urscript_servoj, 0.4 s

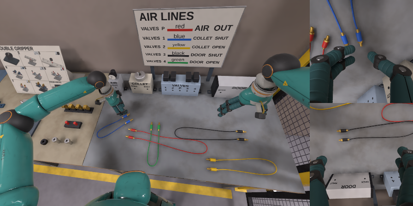R joints -36 147 35 87 -44 72 108, 447 -353 210, 0 0 -100, 0 100 0, 126, tips 0 -75 146, 12 74 147, -12 74 147. L joints 82 57 -69 92 -85 80 75, 502 165 78, 3 -17 -98, 92 39 -4, 23, tips 0 20 146, 12 -19 147, -12 -19 147. Torso joints 487. Base. Camera 149 -104 732, 51 14 -85, 13 -99 -8
servoj([-0.6308, 2.5601, 0.6162, 1.5258, -0.7719, 1.2627, 1.8772]) # right
rq_move(0) # right
set_thumb([0.000, -0.075, 0.146]) # right
set_index([0.012, 0.074, 0.147]) # right
set_middle([-0.012, 0.074, 0.147]) # right
servoj([1.4345, 0.9957, -1.2005, 1.6099, -1.4901, 1.3939, 1.3027]) # left
rq_move(209) # left
set_thumb([0.000, 0.020, 0.146]) # left
set_index([0.012, -0.019, 0.147]) # left
set_middle([-0.012, -0.019, 0.147]) # left
set_torso([0.487])
set_base([0.000, 0.000, 0.0000])

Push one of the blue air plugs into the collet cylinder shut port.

servoj([1.3962, 1.0366, -1.2077, 1.6879, -1.5266, 1.3421, 1.5357]) # left
rq_move(208) # left
set_thumb([0.000, 0.021, 0.146]) # left
set_index([0.012, -0.020, 0.147]) # left
set_middle([-0.012, -0.020, 0.147]) # left
